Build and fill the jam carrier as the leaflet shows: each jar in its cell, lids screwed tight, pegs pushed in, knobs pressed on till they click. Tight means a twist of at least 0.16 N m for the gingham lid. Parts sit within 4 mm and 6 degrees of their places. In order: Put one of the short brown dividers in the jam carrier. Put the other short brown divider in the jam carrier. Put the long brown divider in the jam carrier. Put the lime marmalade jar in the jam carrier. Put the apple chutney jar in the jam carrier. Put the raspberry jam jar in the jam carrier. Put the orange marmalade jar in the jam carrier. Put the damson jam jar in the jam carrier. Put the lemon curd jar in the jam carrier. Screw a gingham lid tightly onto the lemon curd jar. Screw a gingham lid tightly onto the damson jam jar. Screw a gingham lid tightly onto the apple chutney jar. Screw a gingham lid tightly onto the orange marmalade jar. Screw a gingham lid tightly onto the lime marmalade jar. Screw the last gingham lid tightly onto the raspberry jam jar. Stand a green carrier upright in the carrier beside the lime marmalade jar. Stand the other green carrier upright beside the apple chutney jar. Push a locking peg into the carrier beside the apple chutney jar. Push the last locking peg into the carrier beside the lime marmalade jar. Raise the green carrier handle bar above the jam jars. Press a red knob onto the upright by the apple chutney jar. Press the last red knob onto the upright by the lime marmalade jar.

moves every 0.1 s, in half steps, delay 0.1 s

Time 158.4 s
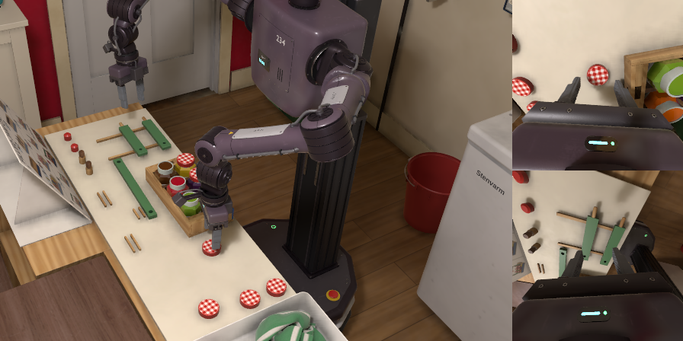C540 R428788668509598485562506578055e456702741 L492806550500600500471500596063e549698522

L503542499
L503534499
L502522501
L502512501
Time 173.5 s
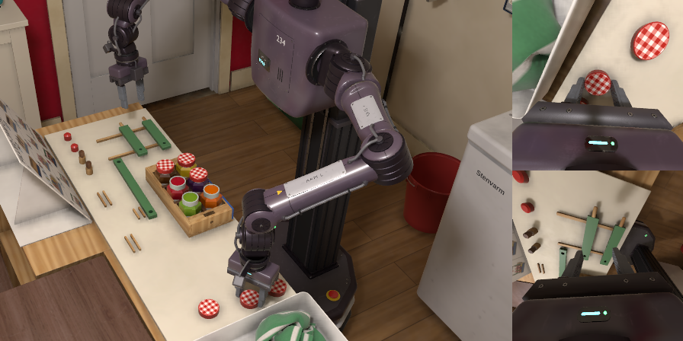C540 R428787668509598485562506578055e456702741 L517815510500600500412500547048e581709519

L502500501500500500490
L502498501500500500490
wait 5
L498488508500494500500
L495476520500486500500
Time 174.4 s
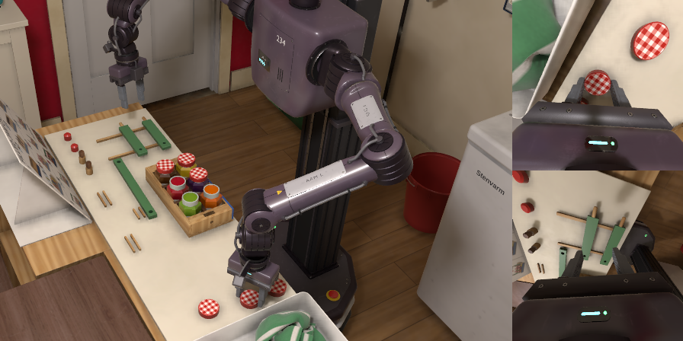C540 R428787668509598485562506578055e456702741 L517815510500600500412500547048e581709519

L487468541500470500500
L478464564500452500500
L472460584500438500500
L468458598500428500500
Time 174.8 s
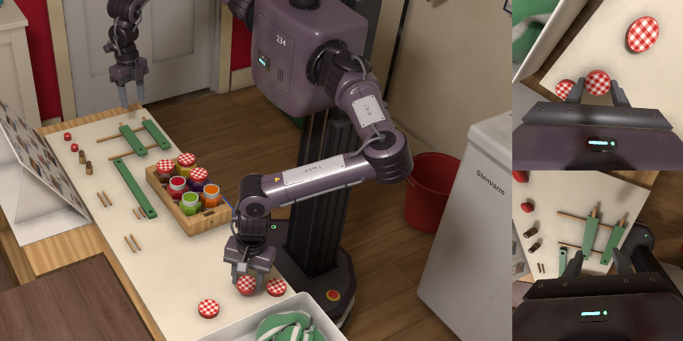C540 R428787668509598485562506578055e456702741 L514809518500600500403500526048e581708519

L465460603500424500500
L464460605501422498500e437490496
L464462605503420499500e428484498
L463462602502420501500e420472505
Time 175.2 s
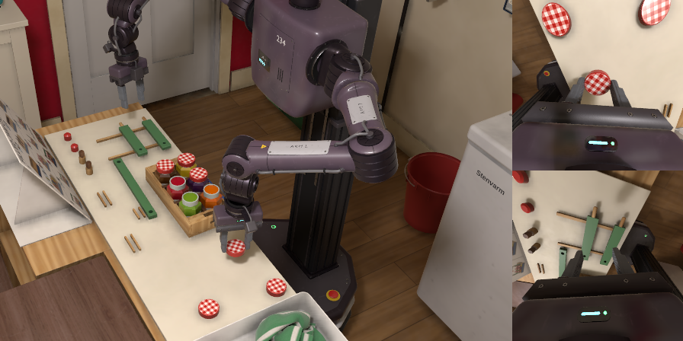C540 R428788668509598485562506578055e456702741 L506800541500600499405500469048e571707518

L464464605502420501500e407454514
L466464606501420498500e400452521
L465466603501420498500e398448533
L467472600502424501500e404452542
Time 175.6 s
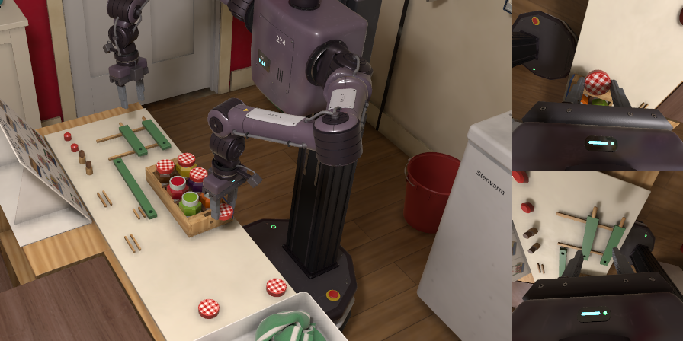C540 R428787668509598485562506578055e456702741 L497792564500600499439499420048e551698521

L473478582502436501500e426472537
L480486563502448501500
L490502536502468501500
L495514516502486501500
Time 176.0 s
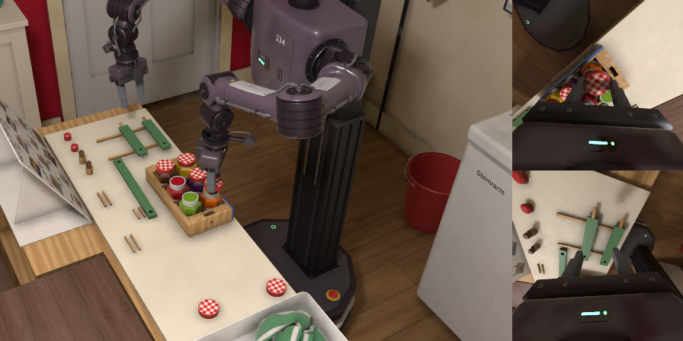C540 R428788669510598485562506578055e456702741 L491787582500600499484499401048e534691529

L500514504
L502510501
hold
hold
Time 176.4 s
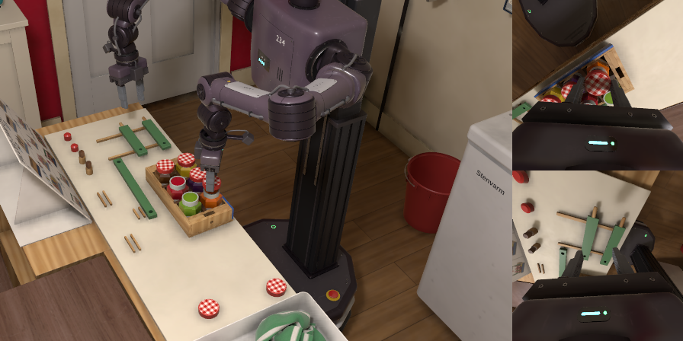C540 R428788668509598485562506578055e456702741 L490790585499600500491500400048e531693530

hold
hold
L504500498
hold
hold
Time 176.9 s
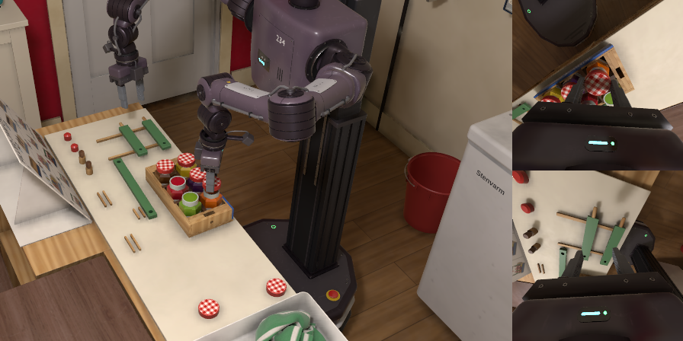C540 R428788668509598485562506578055e456702741 L490790584499600500490500400048e531694530

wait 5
L501506498
L501512498499498497500
L503516499
L503518499500500500500
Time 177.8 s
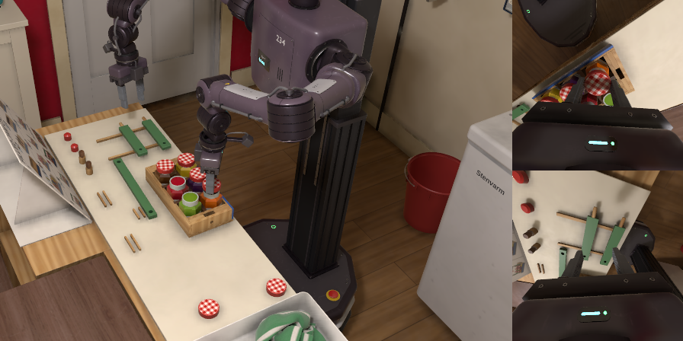C540 R428788668509598485562506578055e456702741 L490792584500600500491500400048e531695530

L503514499
L503510499
L502508501
L502504501500504500500
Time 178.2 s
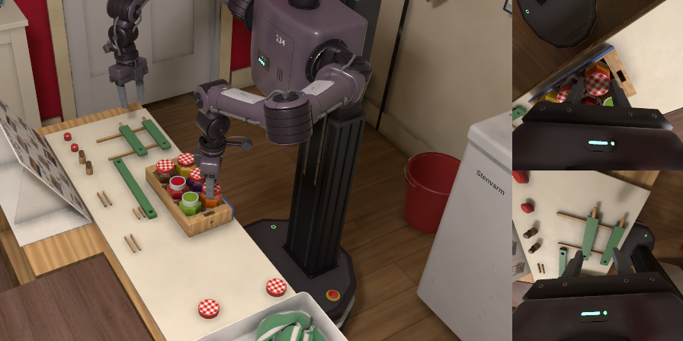C540 R428788668509598485562506578055e456702741 L490795584501600500491500400048e530697530

L503502499500526500500
L503502499502554501500e496490507
L503502499502582501500
L501502498500602500500
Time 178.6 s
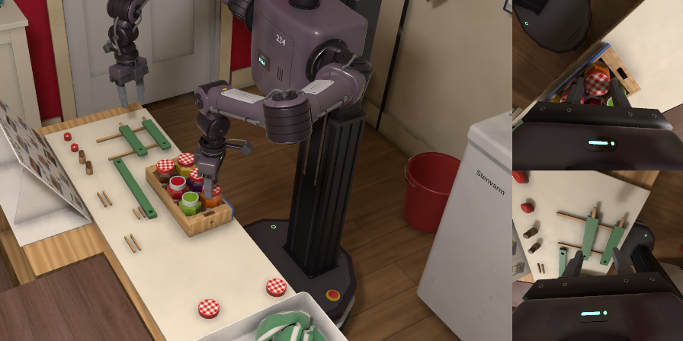C540 R428788668509598485562506578055e456702741 L490796584500600500471500404048e529695531

L501502498500610500500e494478510
L501502498500614500500
L503502499500614500500
L502502501500614500500e494476510
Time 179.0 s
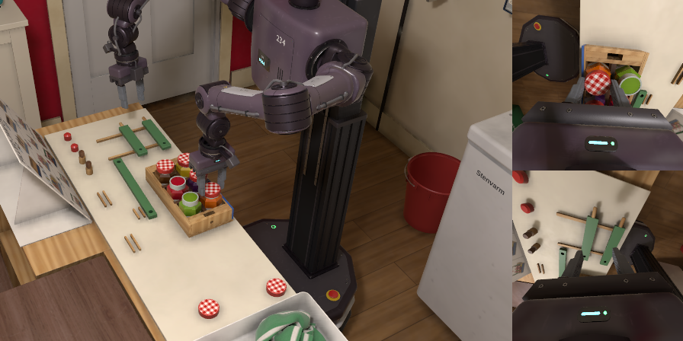C540 R428788668509598485562506578055e456702741 L490796584500600499410500456048e528691533

L502502501500614500500
L502502501500614500500
L502502501502614501500e494476513
L502502501502614501500
